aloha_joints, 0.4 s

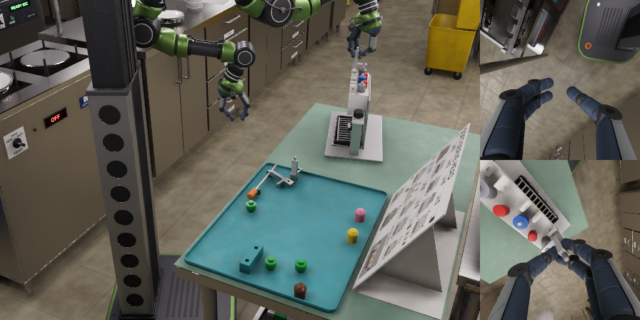R joints -35 51 50 -26 -94 -99, 647 153 1172, -11 22 -97, -66 72 24, 0, tips 0 -7 145, 12 10 147, -12 0 143. L joints 2 -27 109 0 -110 0, 249 228 910, 19 1 -98, -98 -4 -19, 20, tips 0 19 145, 12 -18 147, -12 -18 147. Torso joints 841. Base. Camera 260 -1524 1772, 0 86 -51, 100 0 0
[0.034, -0.479, 1.899, 0.002, -1.921, 0.007, 0.16, 0.000, 0.019, 0.145, 0.012, -0.018, 0.147, -0.012, -0.018, 0.147, -0.604, 0.896, 0.867, -0.449, -1.635, -1.736, 0.00, 0.000, -0.007, 0.145, 0.012, 0.010, 0.147, -0.012, 0.000, 0.143, 0.841, 0.000, 0.000, 0.000]

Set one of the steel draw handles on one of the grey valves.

[0.034, -0.479, 1.899, 0.001, -1.921, 0.007, 0.17, 0.000, 0.019, 0.145, 0.012, -0.018, 0.147, -0.012, -0.018, 0.147, -0.620, 0.925, 0.806, -0.486, -1.631, -1.711, 0.00, 0.000, 0.006, 0.139, 0.012, -0.013, 0.134, -0.012, -0.005, 0.139, 0.841, 0.000, 0.000, 0.000]
